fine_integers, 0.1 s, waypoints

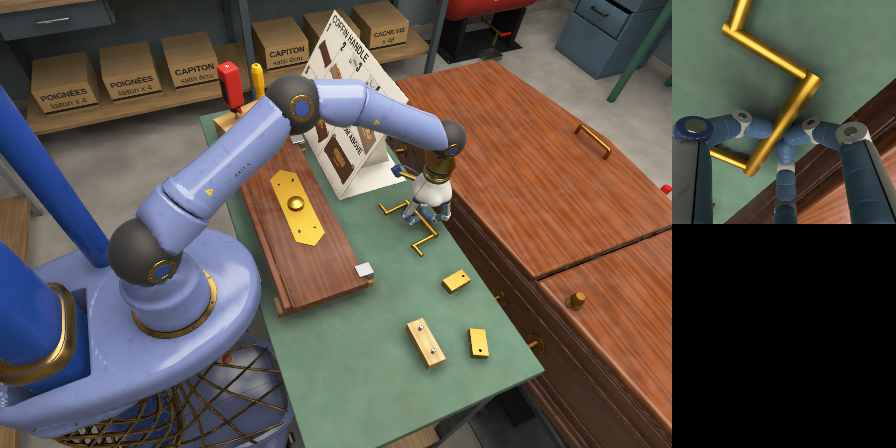R 648 39 4, 0 0 -100, 99 13 0, 8, tips 0 -20 133, 5 5 133, -5 5 133. Base. Camera 187 -467 809, 25 56 -79, 92 -38 2
64766,3925,412,-20672,-23626,51,761,0,-2029,13253,517,538,13283,-534,550,13252,0,0,0

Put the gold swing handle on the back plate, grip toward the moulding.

64811,3893,4336,-20824,-23552,-38,845,0,-155,12004,-1568,-909,10978,1552,-898,10948,56,70,3
